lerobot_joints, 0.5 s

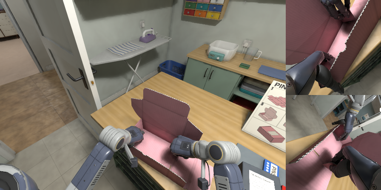R joints 11 10 -22 109 31 -86 -65, 431 -64 897, 29 -6 -95, 21 98 1, 0, tips 14 38 123, 21 50 125, 4 51 123, -13 52 122, -29 51 110. L joints 70 13 -85 114 10 -78 -22, 436 155 878, 12 26 -96, -80 59 6, 96, tips 15 12 123, 21 -105 125, 4 -106 125, -13 -107 121, -28 -108 99. Torso joints 618. Base. Head 14 40. Camera 111 20 1489, 74 18 -65, 24 -97 0
{"right_j1.pos": 11.2, "right_j2.pos": 10.0, "right_j3.pos": -22.3, "right_j4.pos": 108.9, "right_j5.pos": 30.9, "right_j6.pos": -86.4, "right_j7.pos": -64.6, "right_grip.pos": 0, "right_thumb_x.pos": 14.3, "right_thumb_y.pos": 38.4, "right_thumb_z.pos": 122.9, "right_index_x.pos": 21.0, "right_index_y.pos": 49.6, "right_index_z.pos": 125.2, "right_middle_x.pos": 3.7, "right_middle_y.pos": 50.9, "right_middle_z.pos": 123.2, "right_ring_x.pos": -12.7, "right_ring_y.pos": 51.7, "right_ring_z.pos": 121.6, "right_little_x.pos": -29.1, "right_little_y.pos": 51.4, "right_little_z.pos": 109.6, "left_j1.pos": 70.1, "left_j2.pos": 12.5, "left_j3.pos": -84.7, "left_j4.pos": 114.0, "left_j5.pos": 10.2, "left_j6.pos": -78.0, "left_j7.pos": -22.4, "left_grip.pos": 100, "left_thumb_x.pos": 14.9, "left_thumb_y.pos": 12.0, "left_thumb_z.pos": 123.1, "left_index_x.pos": 21.3, "left_index_y.pos": -104.8, "left_index_z.pos": 124.5, "left_middle_x.pos": 3.9, "left_middle_y.pos": -105.9, "left_middle_z.pos": 125.4, "left_ring_x.pos": -12.8, "left_ring_y.pos": -106.9, "left_ring_z.pos": 121.3, "left_little_x.pos": -27.8, "left_little_y.pos": -108.4, "left_little_z.pos": 99.3, "t1.pos": 618.2, "forward.pos": 0.0, "left.pos": 0.0, "turn_left.pos": 0.0, "pan.pos": 14.0, "tilt.pos": 40.2}

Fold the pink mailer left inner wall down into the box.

{"right_j1.pos": 11.4, "right_j2.pos": 9.4, "right_j3.pos": -22.1, "right_j4.pos": 107.4, "right_j5.pos": 30.8, "right_j6.pos": -85.5, "right_j7.pos": -65.1, "right_grip.pos": 0, "right_thumb_x.pos": 19.8, "right_thumb_y.pos": 69.0, "right_thumb_z.pos": 107.1, "right_index_x.pos": 18.8, "right_index_y.pos": 30.2, "right_index_z.pos": 115.5, "right_middle_x.pos": 4.5, "right_middle_y.pos": 44.1, "right_middle_z.pos": 119.7, "right_ring_x.pos": -12.0, "right_ring_y.pos": 47.8, "right_ring_z.pos": 120.0, "right_little_x.pos": -28.2, "right_little_y.pos": 48.6, "right_little_z.pos": 108.6, "left_j1.pos": 67.9, "left_j2.pos": 12.3, "left_j3.pos": -83.9, "left_j4.pos": 114.0, "left_j5.pos": 8.4, "left_j6.pos": -78.3, "left_j7.pos": -19.8, "left_grip.pos": 100, "left_thumb_x.pos": 15.1, "left_thumb_y.pos": 12.9, "left_thumb_z.pos": 123.5, "left_index_x.pos": 21.3, "left_index_y.pos": -106.0, "left_index_z.pos": 124.4, "left_middle_x.pos": 3.9, "left_middle_y.pos": -106.0, "left_middle_z.pos": 125.3, "left_ring_x.pos": -13.3, "left_ring_y.pos": -106.6, "left_ring_z.pos": 122.1, "left_little_x.pos": -35.5, "left_little_y.pos": -101.5, "left_little_z.pos": 103.9, "t1.pos": 617.5, "forward.pos": 0.0, "left.pos": 0.1, "turn_left.pos": 0.0, "pan.pos": 14.0, "tilt.pos": 40.2}
